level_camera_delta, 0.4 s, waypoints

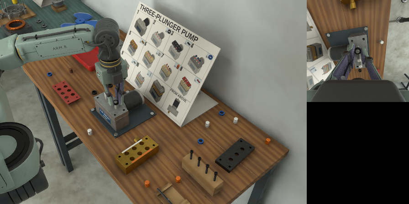R -132 711 763, 0 100 0, -87 0 -49, 17. Base. Camera 826, -1 69 72, 100 1 0

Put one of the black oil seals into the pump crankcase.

R500513500500484500491 B500500500
